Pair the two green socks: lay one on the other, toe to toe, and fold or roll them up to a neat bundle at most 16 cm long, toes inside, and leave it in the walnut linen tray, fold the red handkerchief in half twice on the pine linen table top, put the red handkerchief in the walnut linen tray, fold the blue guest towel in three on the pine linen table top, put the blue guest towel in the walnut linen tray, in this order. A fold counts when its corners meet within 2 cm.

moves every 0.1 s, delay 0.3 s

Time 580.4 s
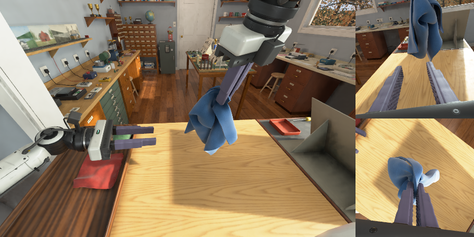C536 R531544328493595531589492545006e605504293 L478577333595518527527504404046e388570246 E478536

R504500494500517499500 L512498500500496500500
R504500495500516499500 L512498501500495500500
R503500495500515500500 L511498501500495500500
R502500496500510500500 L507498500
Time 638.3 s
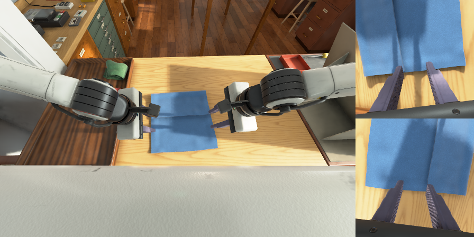C560 R535610312478593530494468594045e615520279 L476609308518593532502532405045e393521291 E500560

R501506486496501497500 L502506486495499502500e511498506
R501505486495500497500 L503506486495500502500
R500505486495500497500e492496507 L503506486495500503500
R500506486496501497500 L503506486495499503500
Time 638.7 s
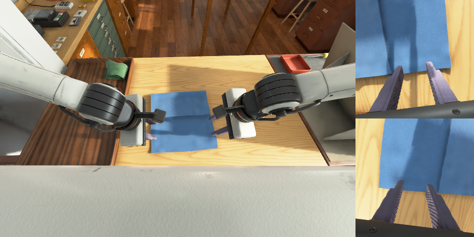C560 R535612306482595525494474596045e613521282 L477612301515596525502525403045e397521293 E500560

R500506486496501497500 L503505486495499502500
R500505487495501497500 L502505486495499502500
R499505486495500497500 L502505486496500502500
R500506487496500498500 L502505488496500502500
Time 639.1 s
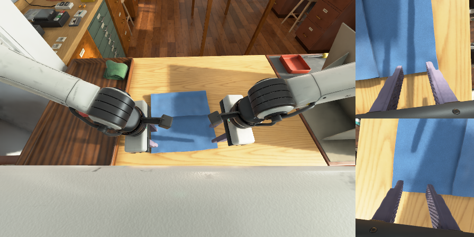C560 R535615300487597518494481598045e610520285 L478615295511598518502518402045e402521297 E500560

R500504491 L502503493497500501500
R500501497499500499500
hold
hold
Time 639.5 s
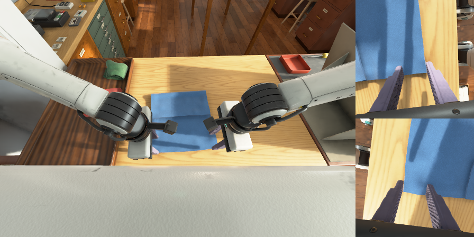C560 R535617294490599512494487599045e607521288 L479617290508599512502512401045e405523299 E500560

R501504500499500500500 L500504500499500500500
R501509500 L500508500
R500511500498500500500 L500511500498500500500
R500512500498500500500 L500511501
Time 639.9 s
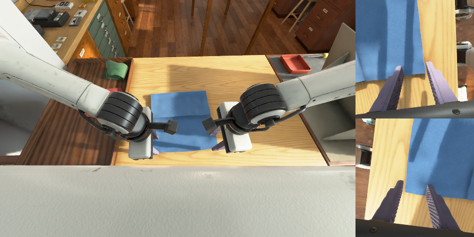C560 R535617294491599511494488599045e606521288 L479617290508599511502511401045e406523299 E500560

R500511500498500500500 L499511501498500500500
R500509499498500500500 L500510500498500499500
R500507499e497501502 L500507500
R500505500 L500504500499500500500
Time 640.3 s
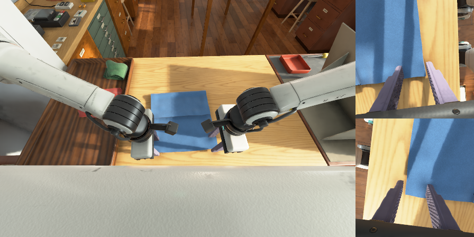C560 R535622294491599509494491599045e605524289 L479622290508599509502509400045e406526299 E500560

R499503501 L500503500
R499503500 L500503501
R500503500499500500500 L500503500
R500504500 L500503500
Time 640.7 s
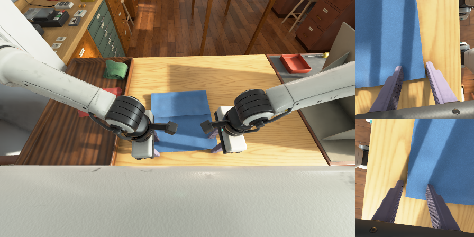C560 R535624294491599507494492600045e604524290 L479624290508599506502506400045e406528299 E500560

hold
hold
R500504501502500501500 L500503501501500500497
R499504501503500501497 L500503501503500500500e504498502
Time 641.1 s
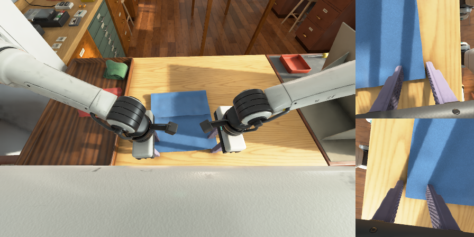C560 R535624294492599507494493600045e604525291 L479624291508599507502506400045e406529300 E500560

R500504502504500501500 L500504502504500500500
R500504503504500501492 L500504502504500500490
R500505505 L500504505
R500505508503500500493 L499504509503499500495
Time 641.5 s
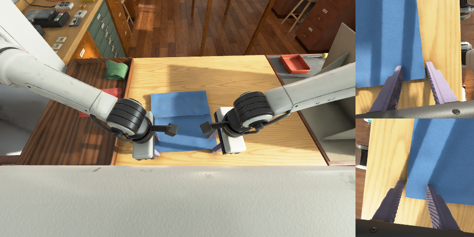C560 R535625294491599509494490599045e604526291 L479625290508599509502509400044e406529300 E500560

R500505510 L499504510
R499504513503500501492 L500504510503500500493
R500504514504500501500 L500504511
R500504508503500501495 L500504509503500500494
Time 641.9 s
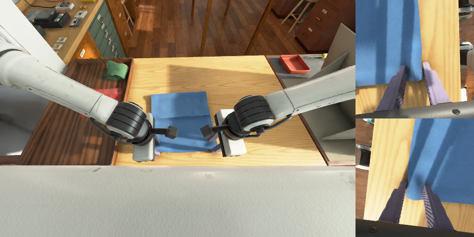C560 R535625293492599510494489599033e604526291 L479625290508599510503510401033e407529301 E500560

R500504509 L499504511
R500504508502500500493 L499504508502500500494
R500504510 L499504509
R499503506501500501495 L499504507502500500494
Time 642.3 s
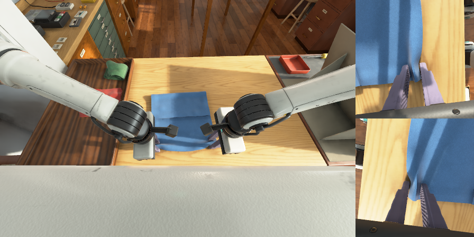C560 R535625296491599512494487599022e604526291 L479625292508599512503512401022e407529301 E500560

R499503508502500501500 L499503508
R500503505501500500497 L499503505501500500497
R500503506 L500503505
R500502504501500500500 L500502504
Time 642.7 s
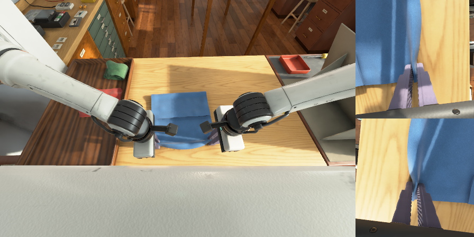C560 R534625297491599513494486599011e604526291 L479625294508599513503513401010e407528300 E500560

L500502503501500500500
R500503501
hold
hold
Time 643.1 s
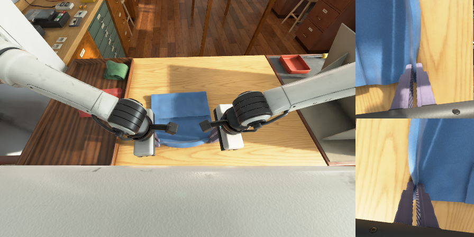C560 R534625299491598515494484599007e604526291 L479625295508599514503514401007e407528300 E500560

hold
R500499501 L499499502
R500496502 L499496503499500500500
R500493503499500500500 L500492504
R500490504 L500490504499500500500
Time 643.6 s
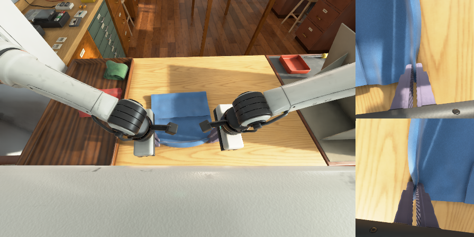C560 R534625299491598515494484599007e604526291 L479625295508599515503515401007e407528300 E500560

R499488505499500500500 L500489505499500500500
R499489505 L500489505
R499489506499500500500 L499488506499500500500
R499488507499500500500 L499487506
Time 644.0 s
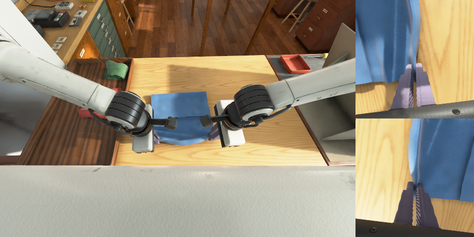C560 R534621300491599514494485599007e604524290 L479621297508599514503513401006e406526299 E500560

R499488507499500500500 L499488507499500500500
R499489508499500500500 L499489508498500500500
R499489509498500500500e498491498 L499489508498500500500
R500489510497500500500 L499489509497500500500e496492496
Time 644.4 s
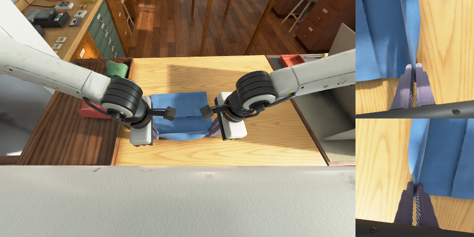C560 R534616303491599513494487599007e605521289 L479616299508599512503512401006e404522298 E500560

R500489511496500500500 L498489511496500499500
R500489513496500500500 L498489513497500499500
R499490514496500499500 L498490514497500500500
R498490514497500499500 L499490515497500500500
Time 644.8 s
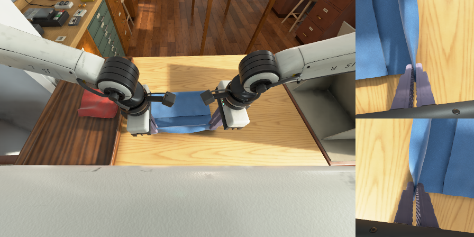C560 R534610307491599509494490599007e604516288 L478610303508599508503508400006e402519296 E500560

R498492514497500500500 L499491515496500500500
R498493514497500500500 L499494514496500500500
R499495514496500499500 L500496514497500500500
R499496515496500500500 L500498514497500500500
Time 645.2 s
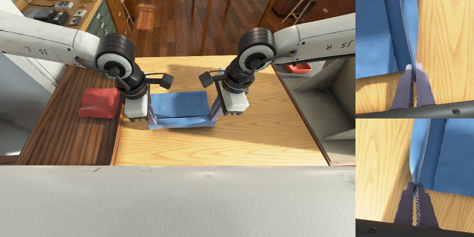C560 R533606313492600504494496600007e603515289 L477605310509600503503503400006e400517295 E500560

R499497515496500500500 L499498514496500500500
R499498515496500500500 L499498514496500500500
R499498515497500499500 L499497515496500499500
R499499515497500499500 L499498515496500499500
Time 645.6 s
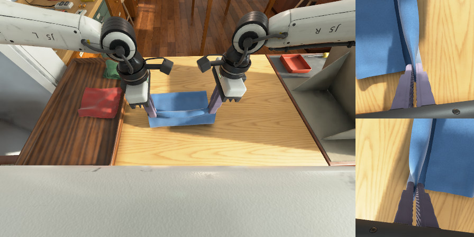C560 R533603320492600498494502600007e600515291 L477604316509600498503498400006e401518296 E500560

R499499514496500500500 L499499514496500500490
R500499514496500500500 L499499514496500500500
R500501515496500500500 L499501515497500500500
R499503515496500500500 L499503514497500500500
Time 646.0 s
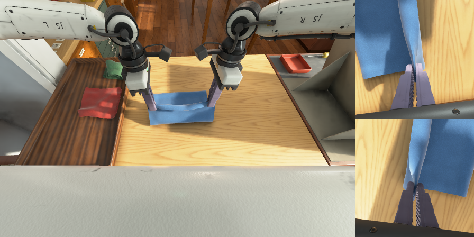C560 R532603327493599492494508600007e596517294 L477603323510599491503491400006e403520297 E500560

R498505515497500499500 L499506515496500500500
R499507514497500499500 L499507515496500500500
R499508514496500500500 L499508514496500500500
R499509513496500500500 L499507513496500499500
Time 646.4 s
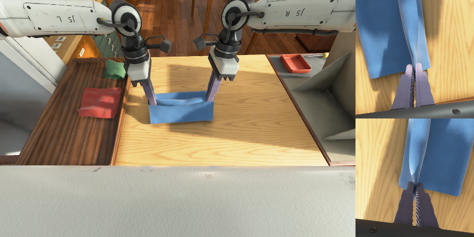C560 R532603333492599485494514599007e591520297 L476603329510598486503485401005e407522299 E500560

R499508511497500499500 L499507512496500499500
R499506509497500499500 L499505509497500500500
L500503505
R500501502
